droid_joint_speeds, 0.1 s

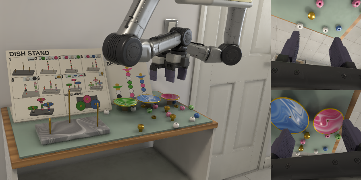R joints -3 4 -52 108 0 -103 52, 243 20 968, 0 0 -100, 0 -100 0, 94. L joints -4 39 -82 139 1 -100 84, 61 121 1017, 0 0 -100, 0 -100 0, 60. Torso joints 775. Base. Camera -686 1014 1304, 71 -64 -29, -65 -76 5

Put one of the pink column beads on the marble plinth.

[0.01, -0.01, 0.00, -0.01, 0.00, 0.00, 0.00, 0.00, 0.01, 0.01, 0.01, 0.00, 0.01, 0.00, 0.00, 0.36, 0.000, 0.027, 0.148, -0.39]
